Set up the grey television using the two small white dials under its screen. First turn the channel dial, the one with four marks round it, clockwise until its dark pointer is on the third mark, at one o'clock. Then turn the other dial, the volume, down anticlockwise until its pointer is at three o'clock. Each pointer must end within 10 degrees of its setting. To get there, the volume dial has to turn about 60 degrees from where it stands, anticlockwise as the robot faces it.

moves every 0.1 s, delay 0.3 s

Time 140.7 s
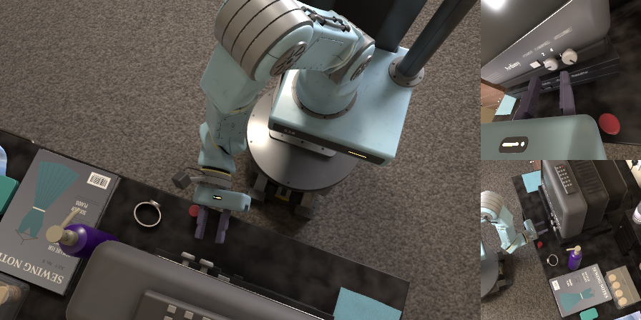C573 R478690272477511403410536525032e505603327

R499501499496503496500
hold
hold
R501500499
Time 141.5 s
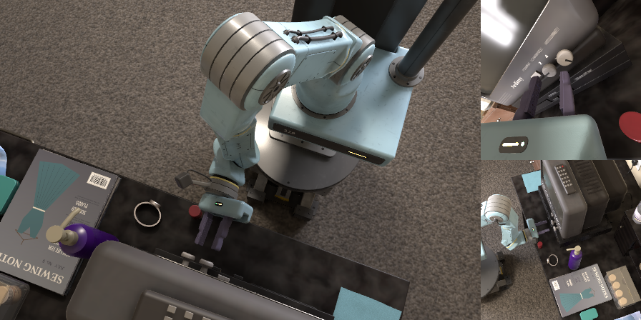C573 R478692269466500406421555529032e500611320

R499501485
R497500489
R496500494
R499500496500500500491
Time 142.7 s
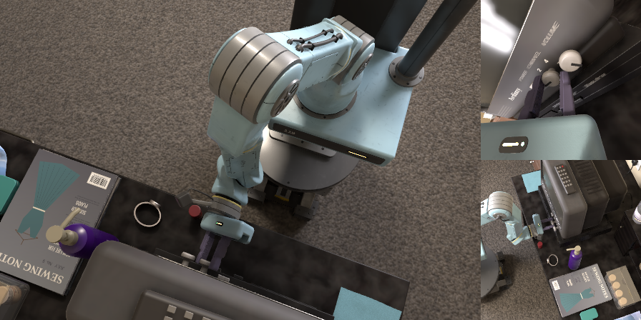C573 R478693260463500407430565528026e502612315

R504500498487500470500
R503500498488500473500
R502499498491500481500
R501499499494500488515
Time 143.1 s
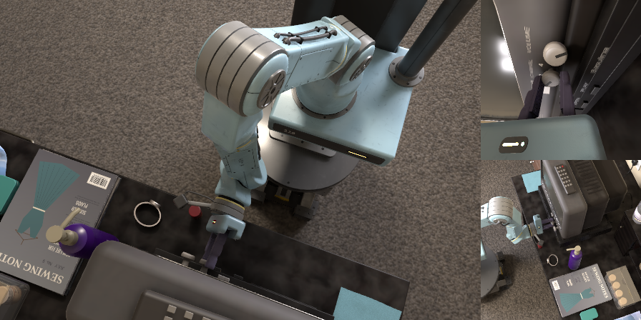C573 R480694260463501407471595512026e498613318

R501500499496500494505
R500500500499500499500
R499501500503500509500
R498501501507500518500
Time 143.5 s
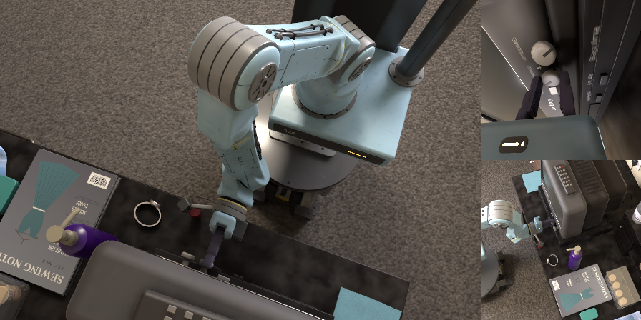C573 R480694259463501407497600502033e495613321

R496501501512500528500
R495499502515500536500
R495498502516500539500
R496498502515500537500
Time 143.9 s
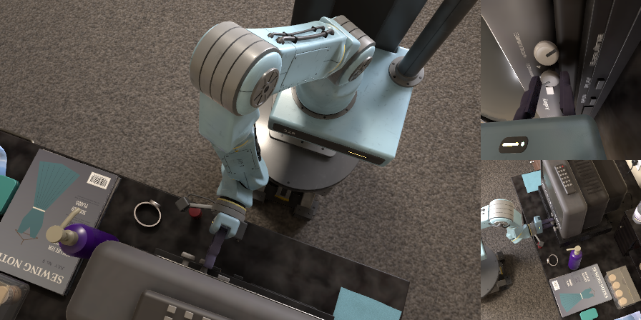C573 R480694259463500407479597509031e496614319

R497497501512500530500
R498498500508500521491
R499498500505500512500
hold
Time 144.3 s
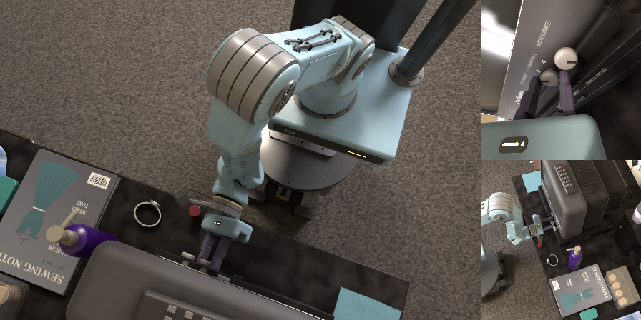C573 R478694260463500407431566528031e501613316

R501500500498500496500
R501501500495500488493
R502501500491500478500
R503501499487500469500
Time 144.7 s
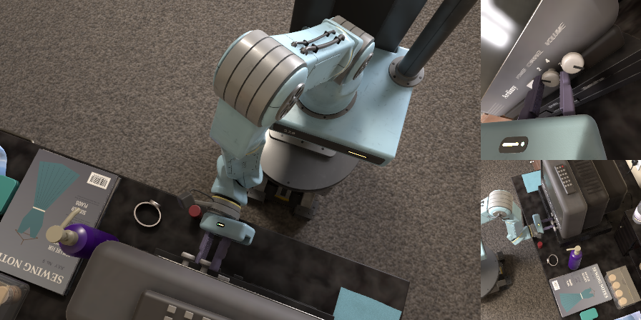C573 R478693260463500407422554531026e504612314

R504501499486500465504
R504501499485500465500
R504500499486500468500
R504500499488500473500
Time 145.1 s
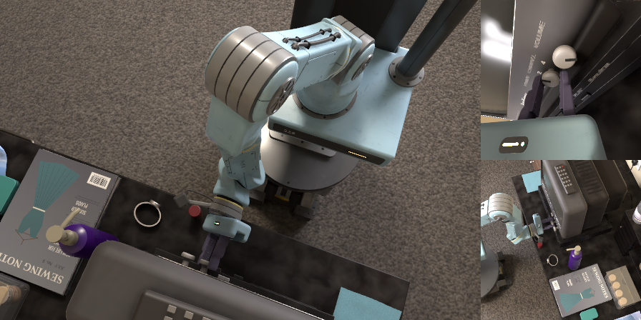C573 R479694260463500407448583521026e501612316

R503499500491500481500
R502499500494499488500
R501499500496499495500
hold
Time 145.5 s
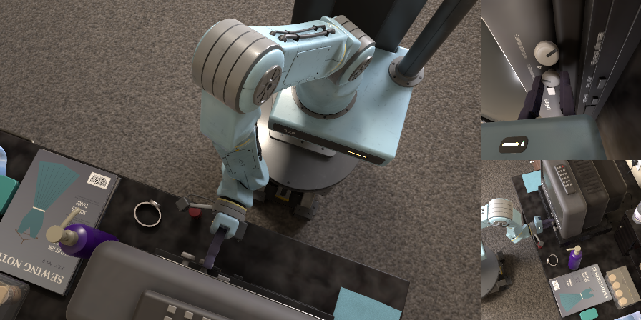C573 R480694259463501407491599505026e497613320

hold
R500500501499500501514
R500501501499500501506
R502501505
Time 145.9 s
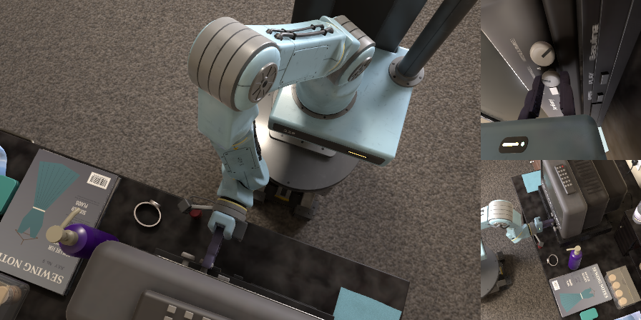C573 R481694259463501407499600501026e495613321

R503501509
R501501512
R497500513500500499500
R490500512499500498500
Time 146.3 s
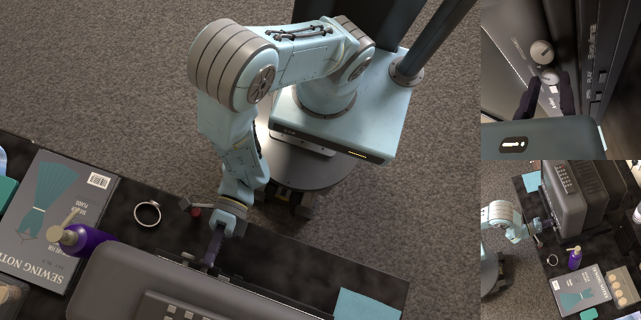C573 R481694261463500407498600501032e495614320

R484500511
R482501506499500499500
R483500501500500498500
R486501495
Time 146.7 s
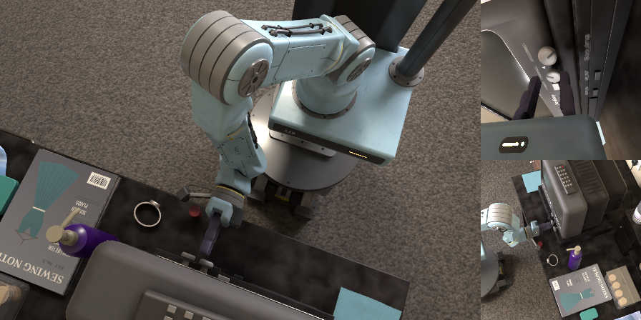C573 R478694266463500407500600500032e493614323

R491500491
R495499491
R498498493500500500491
hold
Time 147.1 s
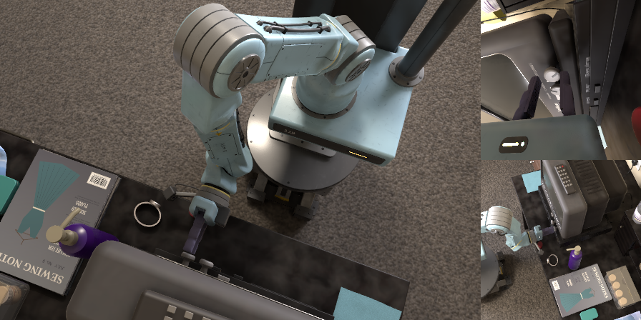C573 R472695266463500407502600500032e490614326

R499499499
R499499499499500500493
hold
hold
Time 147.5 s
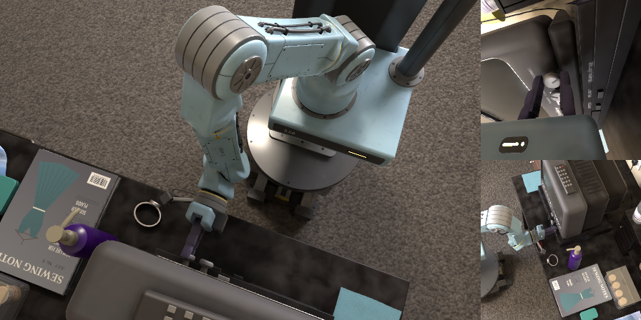C573 R471694263463500407502600500026e491614325

R499499499500500501504
R499499500502500506500
R498499500505500512500
R497498500509500522500
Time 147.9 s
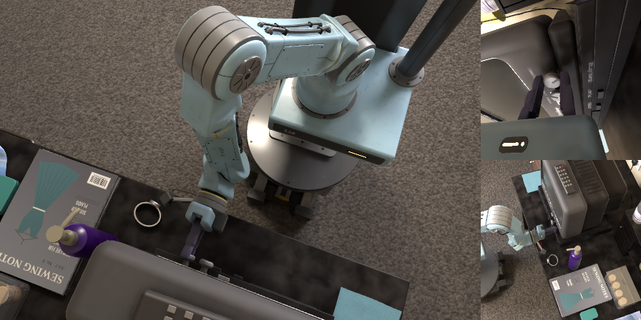C573 R471694263463500407502600499026e491614325

R496497501513500531500
R496497501514500535500
R496496501515501536500
R497496501514501533500
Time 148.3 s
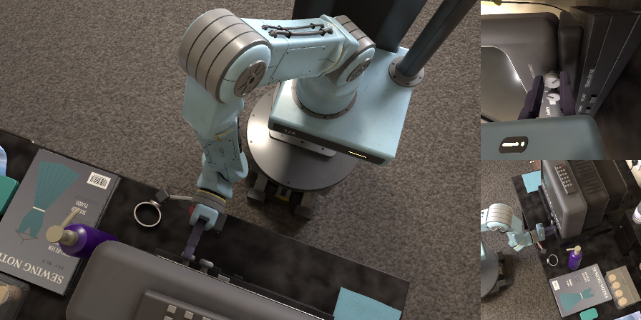C573 R470694264464500407477597509026e492614324

R497496500512501528500
R498497500509501520500
R499497500505501512500
R499498500502501506500
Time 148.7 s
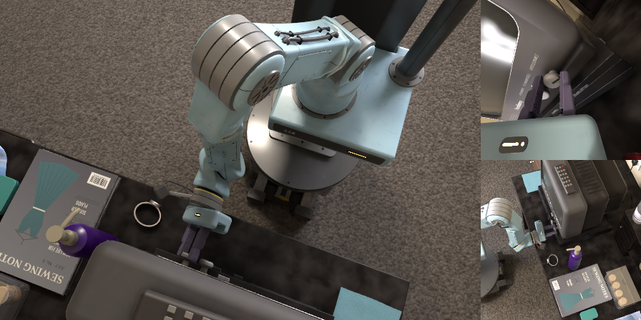C573 R469693264464500407432568526026e497612320

Re499499503
hold
hold
R499499500500500499515
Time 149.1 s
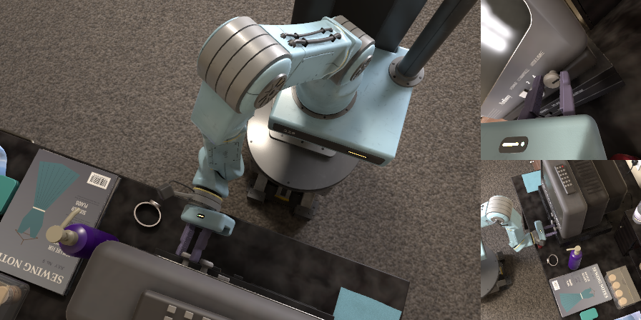C573 R468692264464500407422554531026e499612319

R499500501500500499506
R501501504
R503501510
R504499518
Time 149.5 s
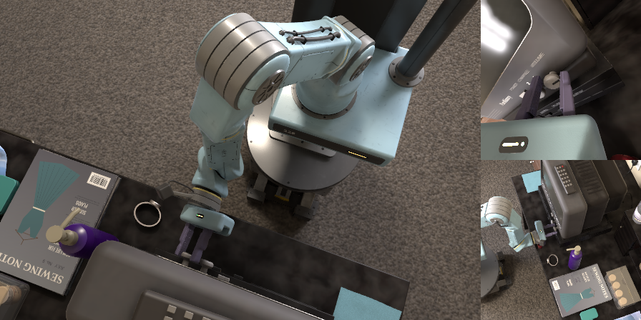C573 R468692264464500407422554531035e498612320

R503498524500500500540
R499497529
R496497530
R495497524
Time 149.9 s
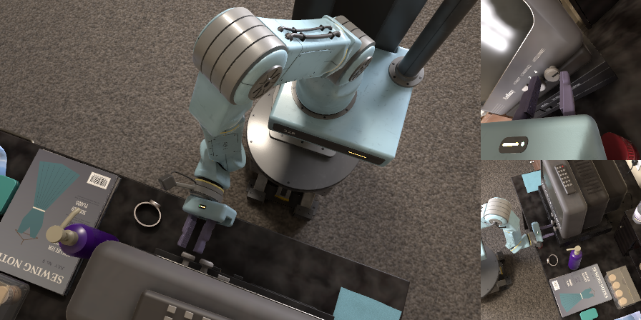C573 R469692270463500407422555531032e497611322

R496497516
R498499509
R499500504
hold
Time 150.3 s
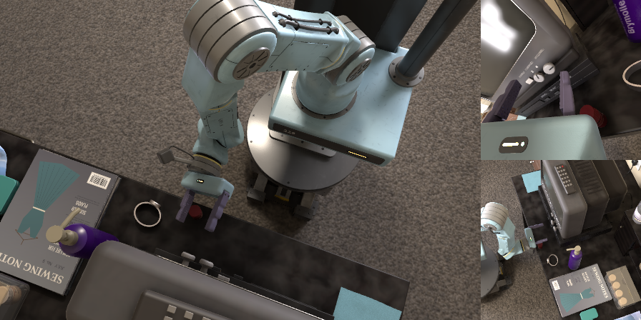C573 R468690281463500407422555531072e494609329

hold
hold
hold
hold
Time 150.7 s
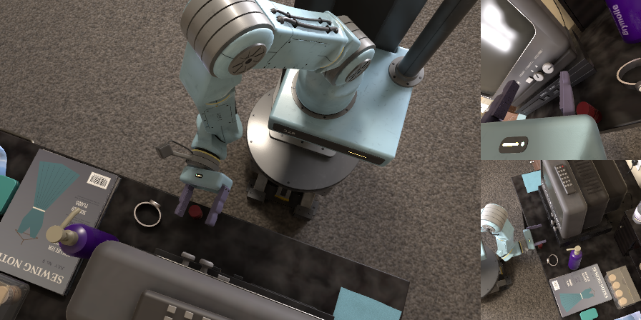C573 R467690283463500407422555531072e493609330

hold
hold
hold
hold
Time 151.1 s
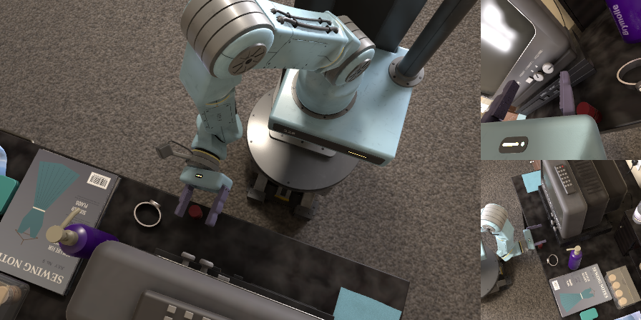C573 R467690283463500407422555531072e493609330

hold
hold
hold
hold
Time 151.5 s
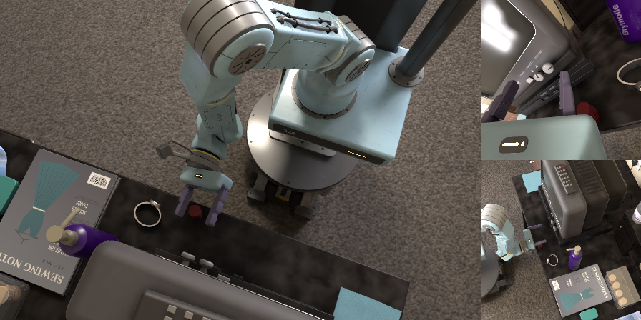C573 R467690283463500407422555531072e493609330

done
